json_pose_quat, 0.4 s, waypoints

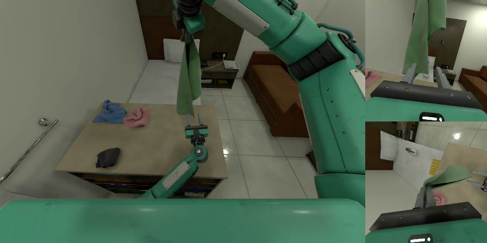R 655 -16 1358, 61 2 -79, -70 -45 -55, 5. L 576 -60 1023, 98 9 17, 10 -100 0, 50. Base. Head 0 50. Camera 132 -1 1506, 64 0 -77, 0 -100 0
{"right": {"position": [0.655, -0.016, 1.358], "rotation": [0.179, -0.808, 0.492, -0.269], "gripper": 0.005}, "left": {"position": [0.576, -0.060, 1.023], "rotation": [0.038, -0.643, -0.030, -0.764], "gripper": 0.050}, "base": [0.000, 0.000, 0.000], "head": [0.000, 0.872]}

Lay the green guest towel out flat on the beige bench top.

{"right": {"rotation": [0.179, -0.808, 0.488, -0.275], "gripper": 0.003}, "left": {"rotation": [0.037, -0.644, -0.029, -0.764], "gripper": 0.034}, "base": [0.000, 0.000, 0.001], "head": [0.000, 0.867]}
